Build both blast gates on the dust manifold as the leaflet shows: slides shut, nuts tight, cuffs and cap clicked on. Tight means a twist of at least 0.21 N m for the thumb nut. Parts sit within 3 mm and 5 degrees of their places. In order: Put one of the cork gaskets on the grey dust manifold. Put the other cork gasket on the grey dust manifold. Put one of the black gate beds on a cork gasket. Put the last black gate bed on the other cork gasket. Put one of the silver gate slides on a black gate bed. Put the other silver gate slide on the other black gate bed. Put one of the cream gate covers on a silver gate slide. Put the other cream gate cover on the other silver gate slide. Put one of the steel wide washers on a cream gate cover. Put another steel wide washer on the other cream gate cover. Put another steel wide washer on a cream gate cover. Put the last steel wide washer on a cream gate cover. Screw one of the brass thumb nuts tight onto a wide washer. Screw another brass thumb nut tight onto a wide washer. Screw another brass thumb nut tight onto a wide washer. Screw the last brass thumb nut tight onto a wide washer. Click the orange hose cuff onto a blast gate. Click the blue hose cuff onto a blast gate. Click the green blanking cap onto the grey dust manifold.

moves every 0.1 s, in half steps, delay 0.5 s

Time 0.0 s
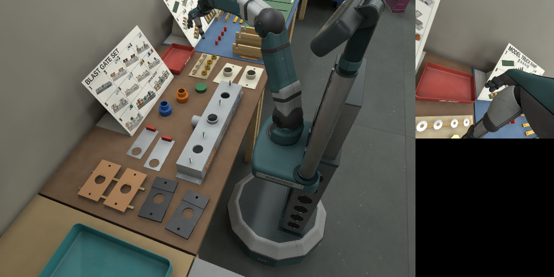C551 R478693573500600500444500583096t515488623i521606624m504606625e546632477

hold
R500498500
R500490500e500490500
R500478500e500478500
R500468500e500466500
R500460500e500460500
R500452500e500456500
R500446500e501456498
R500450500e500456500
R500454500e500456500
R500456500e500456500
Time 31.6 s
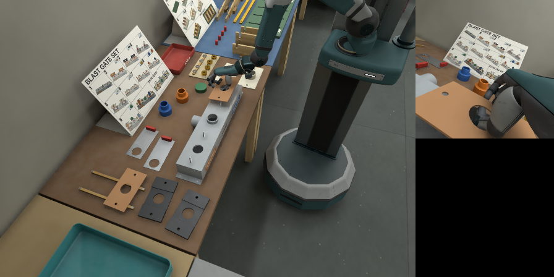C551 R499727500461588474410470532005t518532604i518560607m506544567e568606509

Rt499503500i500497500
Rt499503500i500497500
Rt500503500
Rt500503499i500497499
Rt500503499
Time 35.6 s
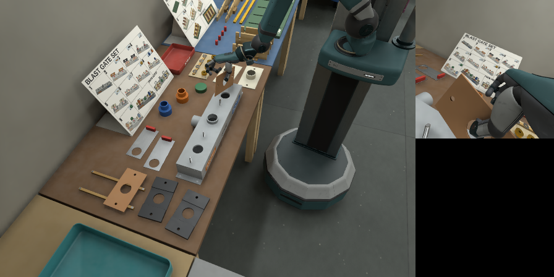C551 R499704501460588474411469533021t517522606i517573608m506544575e585588509

hold
hold
hold
hold
hold
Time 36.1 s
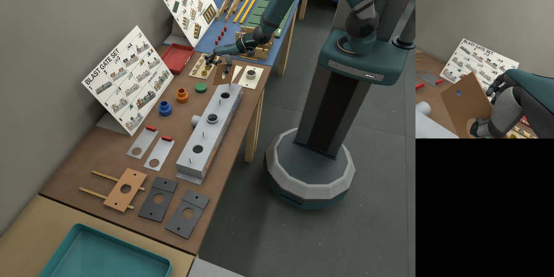C551 R499697501460588474411469533021t516522606i517573608m506544575e590584509

hold
R498486499
R497470497
R492454501t501499501
R482450509500502500500
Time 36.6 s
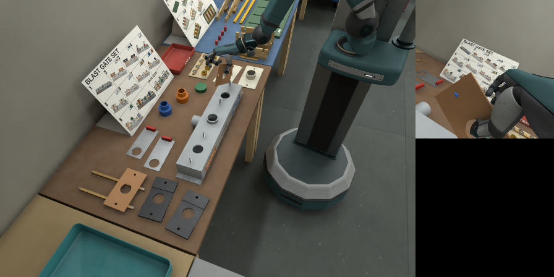C551 R499697501460588474411469533021t516522606i517573608m506544575e590584509

R466468531500506500500
R456490552500510500500
R454506558500512500500
R461508553500510500500
R473508542500508500500
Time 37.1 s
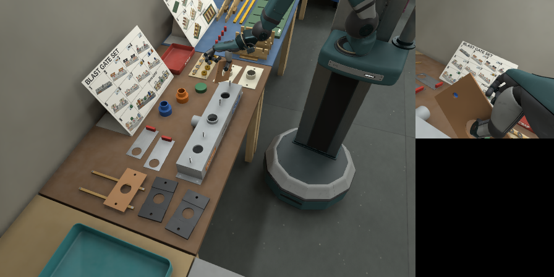C551 R498691500460588474411469532021t516522606i517573608m506544575e594581509

R483506530
R490504518502502501500
hold
R500500503500500500500
hold
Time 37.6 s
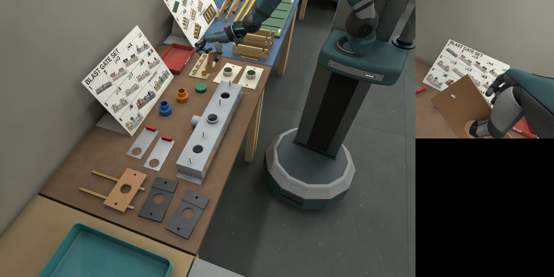C551 R487688513458588477414470540022t517521607i517573608m506544575e590584513

hold
hold
hold
hold
B501500500
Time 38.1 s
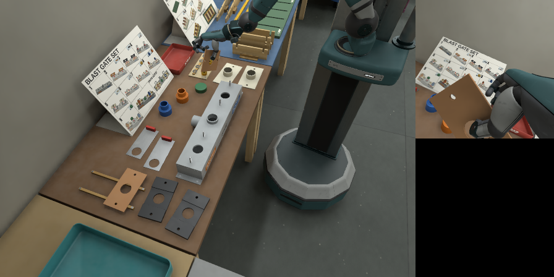C551 R486689516458588478414469541022t517521607i517573608m506544575e589584514

B502500500
B504500500
B506500501
B507500501
B508500500
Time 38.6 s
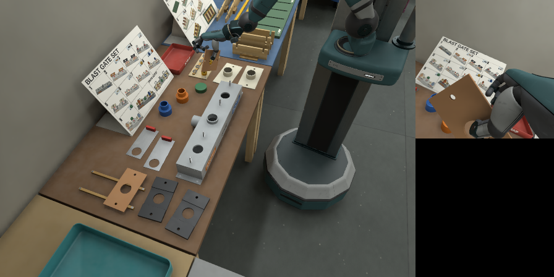C551 R486689516458588478414469541022t517521607i517573608m506544575e589584514

B509500500
B510500500
B510500500
B510500500
B511500501
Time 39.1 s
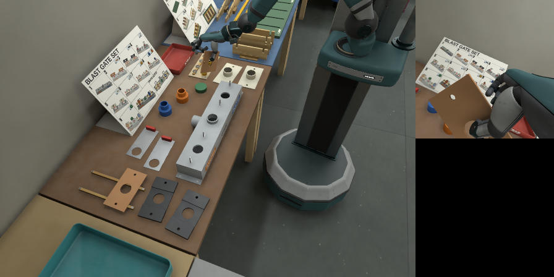C551 R484689513458588478414469541022t517521607i517573608m506544575e587584511

B511500501
B510500501
B508500500
B507500500
B507500501
